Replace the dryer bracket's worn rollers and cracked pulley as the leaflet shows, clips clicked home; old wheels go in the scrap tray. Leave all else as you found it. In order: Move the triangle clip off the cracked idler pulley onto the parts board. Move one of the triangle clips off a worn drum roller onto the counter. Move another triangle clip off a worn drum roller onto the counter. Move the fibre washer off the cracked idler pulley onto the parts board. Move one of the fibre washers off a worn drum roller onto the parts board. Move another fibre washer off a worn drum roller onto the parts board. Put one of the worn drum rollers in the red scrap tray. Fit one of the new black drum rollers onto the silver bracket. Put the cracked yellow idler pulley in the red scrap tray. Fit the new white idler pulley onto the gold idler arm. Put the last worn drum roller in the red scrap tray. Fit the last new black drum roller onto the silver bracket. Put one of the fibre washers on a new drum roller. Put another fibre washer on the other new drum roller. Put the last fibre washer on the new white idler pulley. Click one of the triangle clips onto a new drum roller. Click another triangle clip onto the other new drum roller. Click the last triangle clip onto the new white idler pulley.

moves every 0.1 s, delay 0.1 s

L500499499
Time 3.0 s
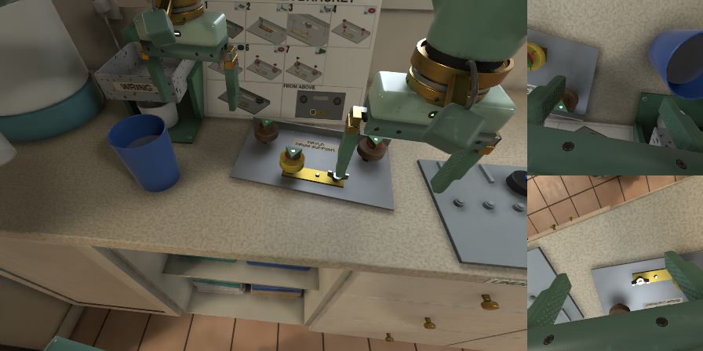C549 R538561302500600499403501523110e604507271 L471558344501600501402500522110e407516312 E512550

R500500499 E497490
R500499499 E490465
L500500500 E480436
E474415
E474414
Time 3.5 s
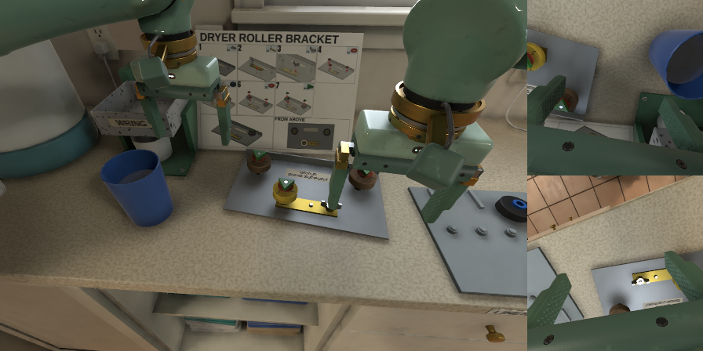C540 R535563302500600499402501519110e602510274 L466561340501600501402500517110e403519306 E510541

E481436
hold
hold
hold
hold
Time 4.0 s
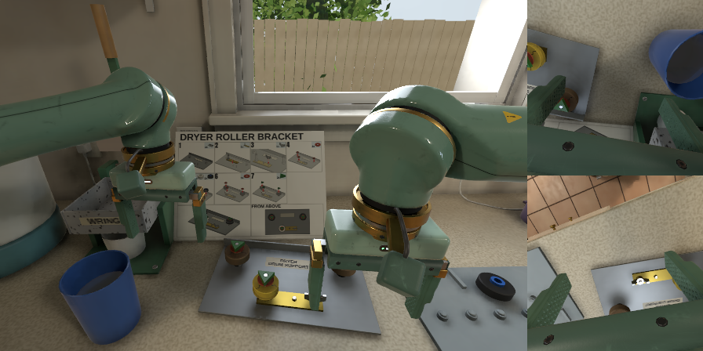C525 R529569302500600499401501511110e598515280 L457567335501600501400500509110e397525296 E505525

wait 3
E489503
E464510
E430520
E397529
E374535
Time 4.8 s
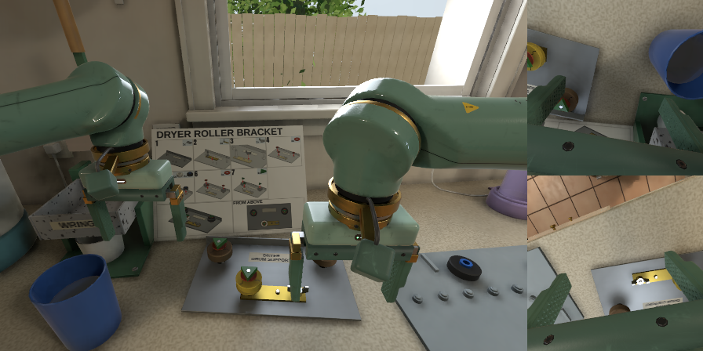C527 R520568305501600499400501499110e591515291 L444566330500600501400500497110e390524283 E498527

E364538
E369537
E390531
E423522
hold
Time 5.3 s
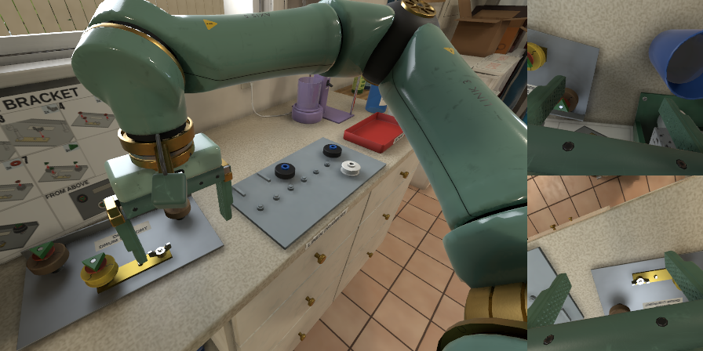C537 R468565304501600499422501438110e533511337 L393562277500600501423500437110e379520207 E460538

hold
hold
hold
hold
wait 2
E509509
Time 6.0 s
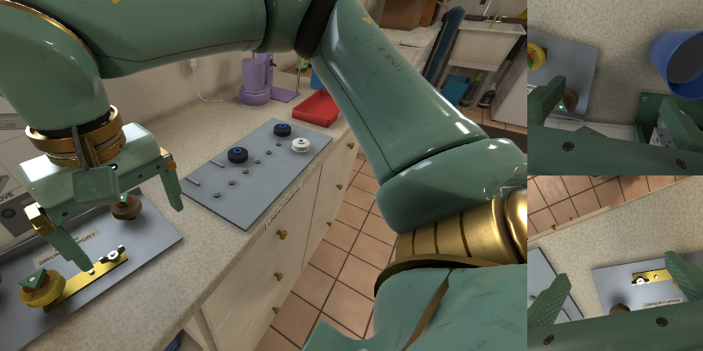C540 R457564300501600500432501427110e516510342 L387561262499600501433500426110e383519190 E452540

E532533
E563565
E588591
E596599
E582584
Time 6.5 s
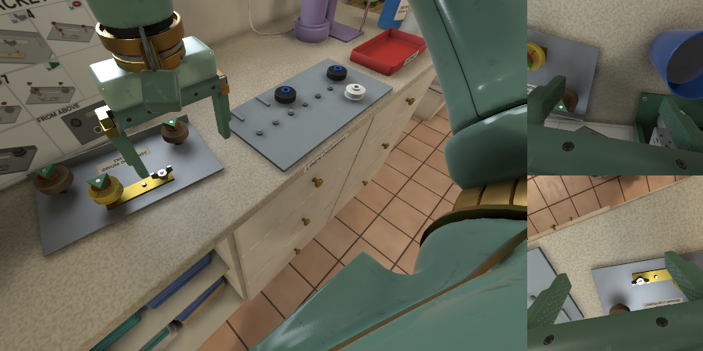C555 R476559311501600499416501446110e544505337 L399556292500600501416500445110e377514224 E467555

hold
hold
hold
hold
hold
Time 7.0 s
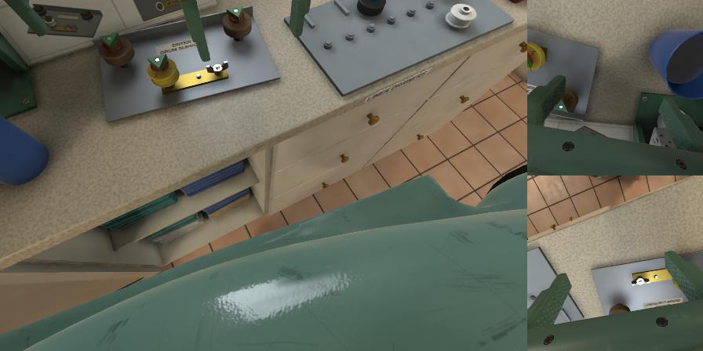C568 R494555318501600499406501467110e566502328 L415553317500600501406500466110e378511256 E480569

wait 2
L502496494
L505493488
L508488479
L510484472
L511482468
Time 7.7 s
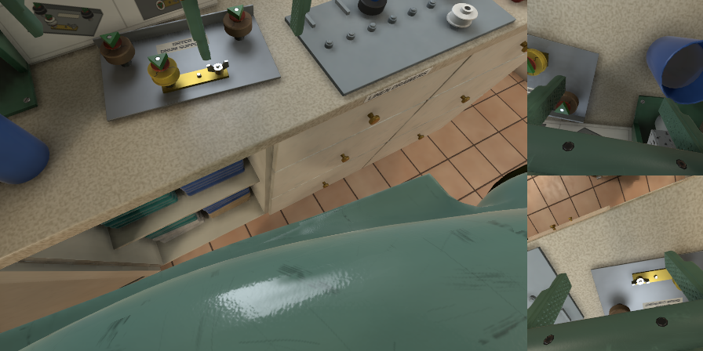C568 R494555318501600499406501467110e566502328 L417550313500600501406500466110e377509253 E480569

L512483468
L510487474
L506492483
L503496491
hold
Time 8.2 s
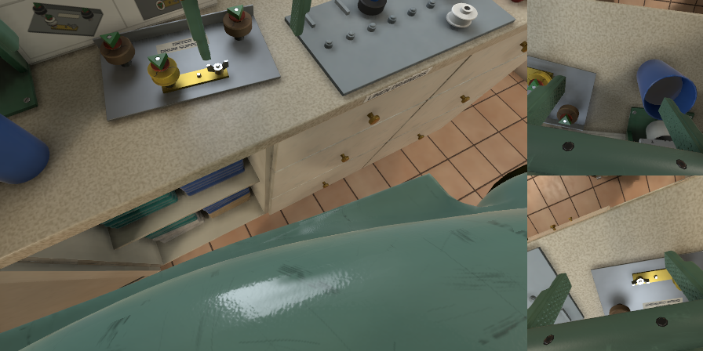C568 R494555318501600499406500467110e566502328 L421543299500600502406500466110e375503245 E480569

hold
hold
B501497500
B505489500
B510477500
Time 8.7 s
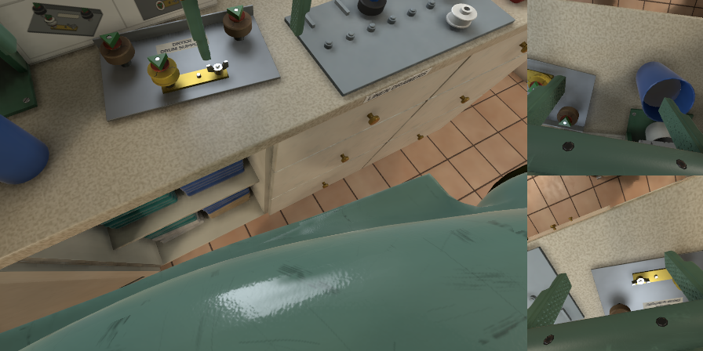C568 R494555318501600499406501467110e566502328 L422543299500600501406501466110e375502245 E480569

B515465500
R503501502 B519456500
B522450500
B522449499
B521451499
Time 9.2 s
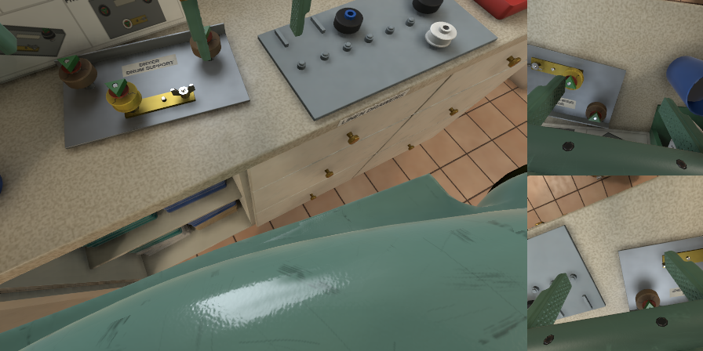C568 R494556318501600499406501467110e564502326 L422543298500600501406500466110e373502243 E480569

B519456500
B516464500
B510477500
B505488500
B501497506
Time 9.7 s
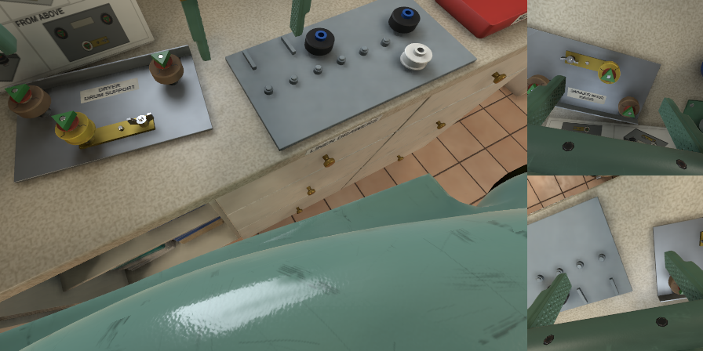C569 R494556318501600499406500467110e565502327 L422543298500600501406500466110e374502244 E480569

B500500519
B500500535
B500500549
B500501559
B500501568
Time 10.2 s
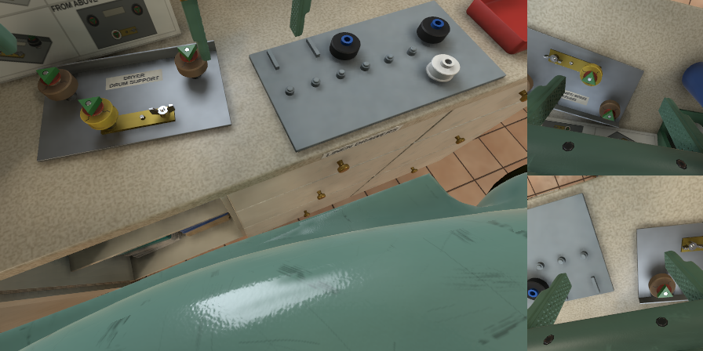C568 R494556318501600499406500467110e568502326 L422543298500600501406500466110e376502247 E480569

B500500574
B500500575
B500500573
B500500567
B500500560
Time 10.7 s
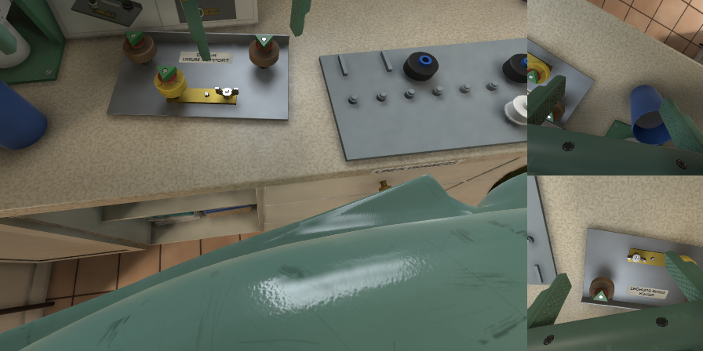C568 R494556318501600499406501467110e569502326 L422543298500600501406500466110e376502248 E480569

B500500548
B500500535
B500500520
hold
hold
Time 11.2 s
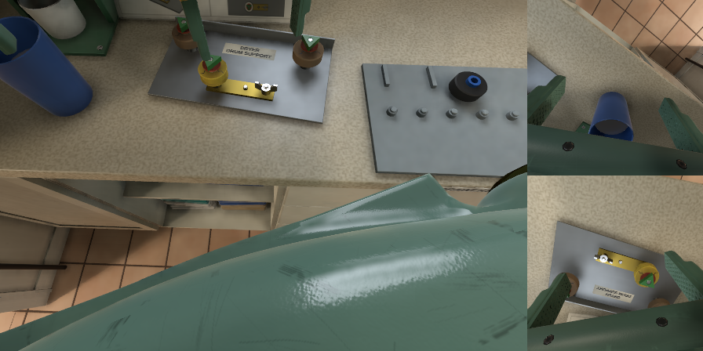C568 R494556318501600499406501467110e566502328 L422543299500600501406501466110e375502245 E480569

hold
hold
hold
E501492
E503468
E504435
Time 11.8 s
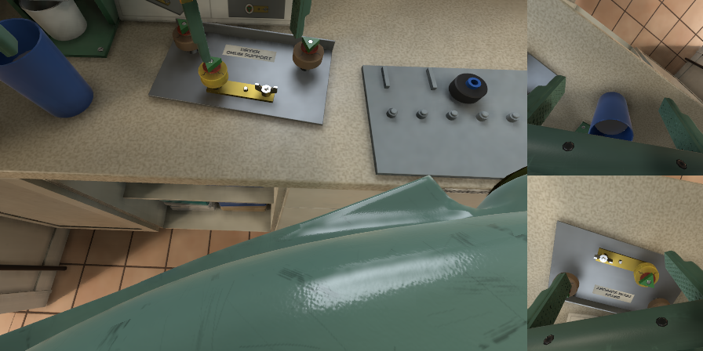C568 R494556318501600499406501467110e566502327 L422543298500600501406500466110e375503245 E480568

E506406
E506393
E506402
E504431
hold
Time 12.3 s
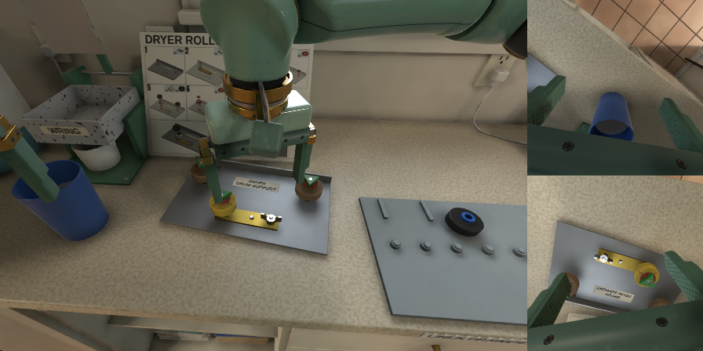C541 R497563311501600499405501470110e569510318 L424551293500600501405500469110e375510241 E482541

hold
hold
hold
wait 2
R499500500500502500460
R498501501500504500460
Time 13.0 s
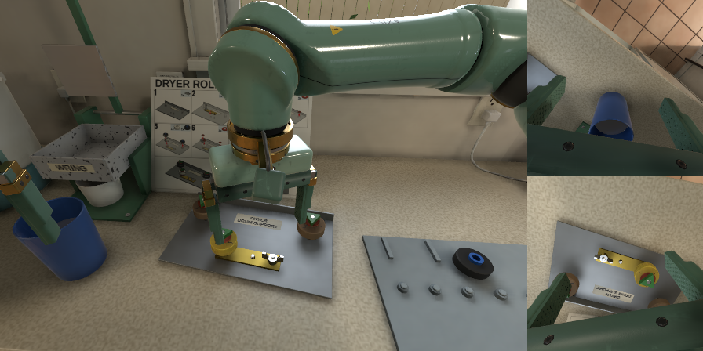C536 R497565310501600499404501471110e569511317 L424553293500600501405500469110e375512241 E482536

R496503504500507500460
R494505506500510500474
R492506507500513500500
R490508508500515500500
R489508510500517500500
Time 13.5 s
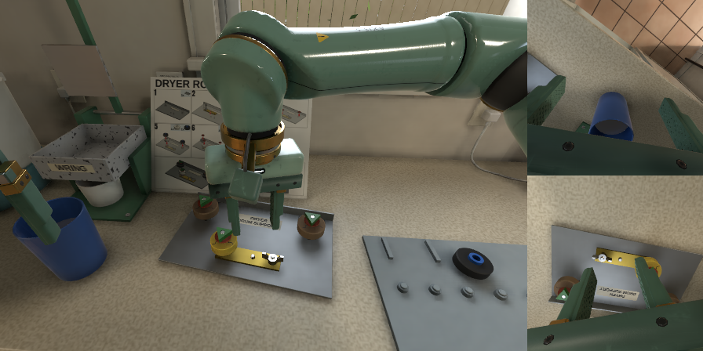C536 R495567312501600499401501485046e567513317 L424553293500600501405500469110e375512241 E482536

R489508510501517500500
R490507509501517500500
R490507509500516501500
R489508509500516501500
R489509509500517500500
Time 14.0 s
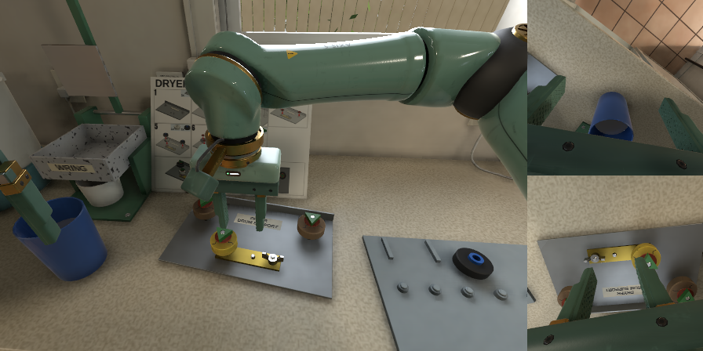C536 R489571318501600499401501516046e562516319 L424553293500600501405500469110e375512241 E482536

R489509509501517500500
R489508509501517500500
R489509509500517500500
R489509509500516500500
R489509509500516501500
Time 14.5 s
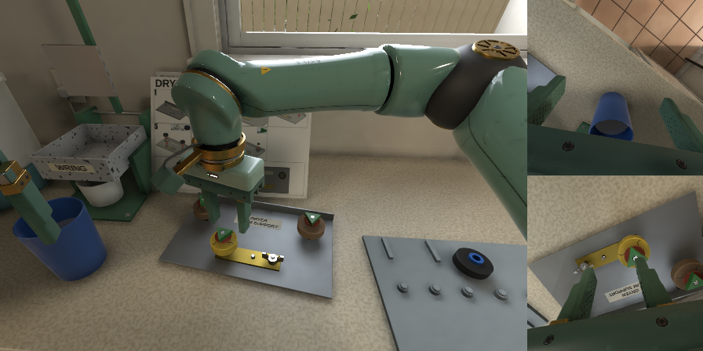C536 R483576323501600498411501545046e555519321 L424553293500600501405500469110e375512241 E482536

R489508508501516501500
R490506508501515500500
R492506506500512500500
R494504505500508500500
R497501503501505500500
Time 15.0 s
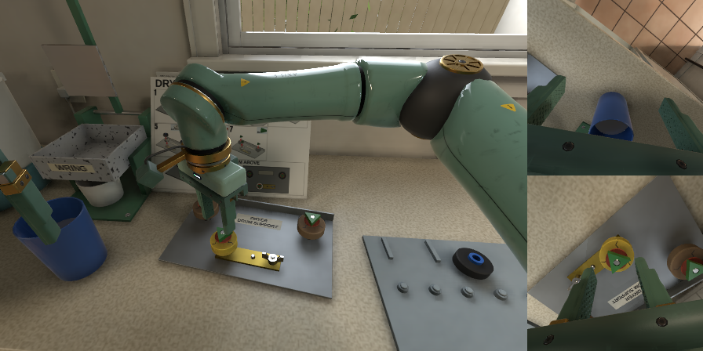C536 R477581328500600498426501568046e550523321 L424553293500600501405500469110e376512241 E482536

R499500501
R500499500500501501500
hold
R500500500500500500500
R500500499
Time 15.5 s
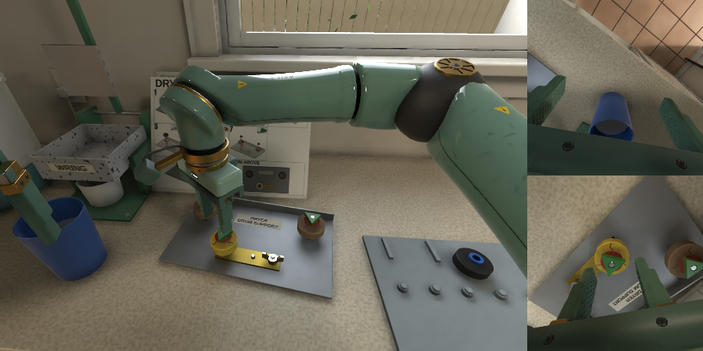C536 R476581329499600499430501571046e549523321 L424553293500600501405500469110e375512241 E482536

hold
R501501499
R501504500
R502509500500499500500
R503512500
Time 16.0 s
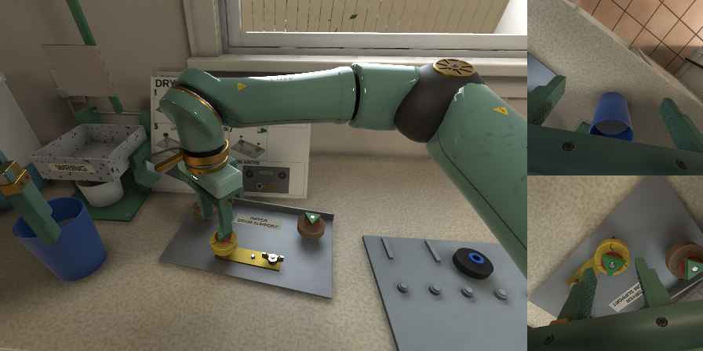C536 R476582328500600499430501571046e549524322 L424553293500600501405500469110e375512241 E482536

R503514499500499500500
R502514499500499500500
R502511500500499500500
R502506501
R501502501
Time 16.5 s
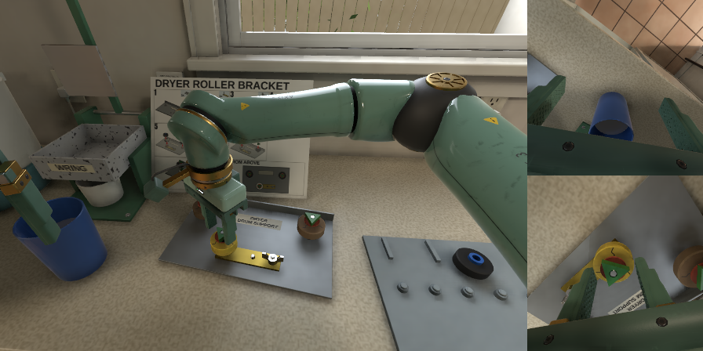C536 R477589329500600499428501570046e550528322 L424553293500600501405500469110e375512241 E482536

hold
R500500500
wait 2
R499499500
R498499500
hold
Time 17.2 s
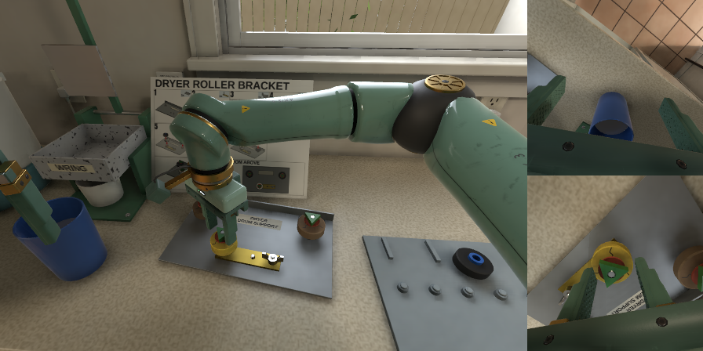C536 R477589329500600499428501570046e550528322 L424553293500600501405500469110e375512241 E482536

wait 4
R500499499
hold
hold
R500499499500499500460
R500499499500499500460
R501500500500500500471
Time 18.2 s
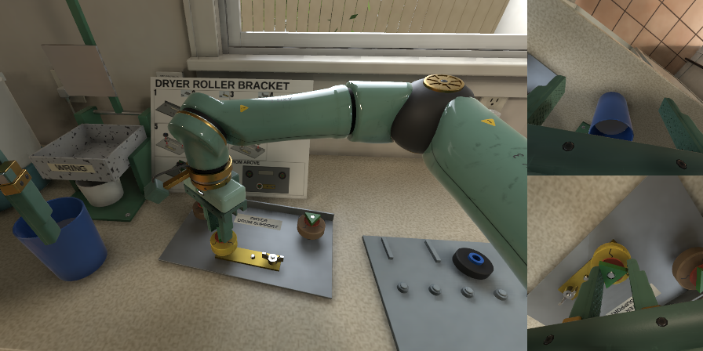C536 R477589329500600499428501569027e549528322 L424553293500600501405500469110e375512241 E482536

R500500500
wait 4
R501499500
R501498500
R500497500
R500496500
R500496500
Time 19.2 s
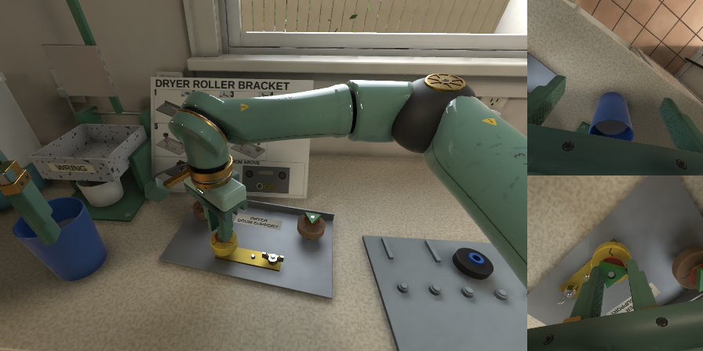C536 R477589329500600499428501569027e550528322 L424553293500600501405500469110e375512241 E482536

R500496500
R500496500
R500495500
R500495500
R500495500
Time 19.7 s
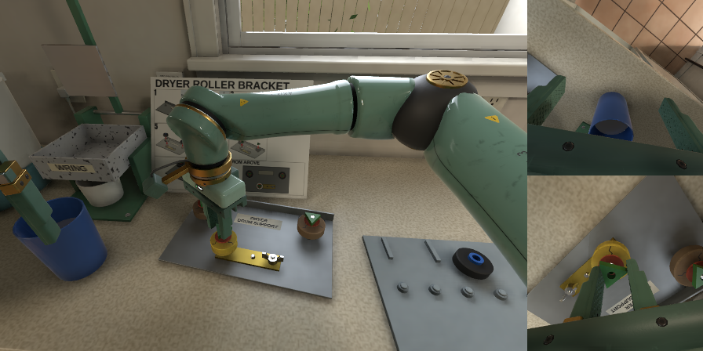C536 R477587329500600499428501569027e549527322 L424553293500600501405500469110e375512241 E482536

R501495499
R501494499
R500494499
R500495499
R500496499
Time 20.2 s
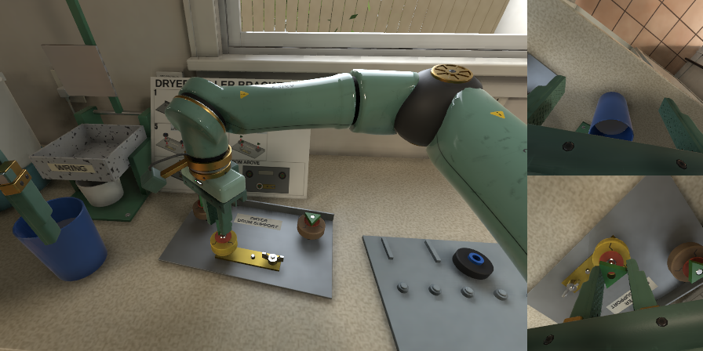C536 R477584329500600499428501569027e549525322 L424553293500600501405500469110e375512241 E482536

R500497500
R500497500
hold
hold
hold
